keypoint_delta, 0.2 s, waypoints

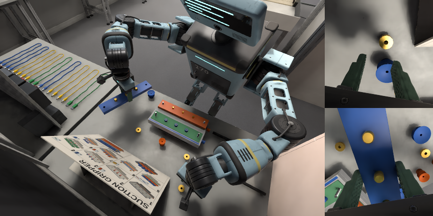R -153 554 463, -2 100 1, -64 -1 77, 52. L 126 653 96, 1 100 1, -72 0 70, 41. Base. Camera 729, 3 82 58, 100 -3 0

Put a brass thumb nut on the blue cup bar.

R500498501495499507507500491 L487507490498499496499499497
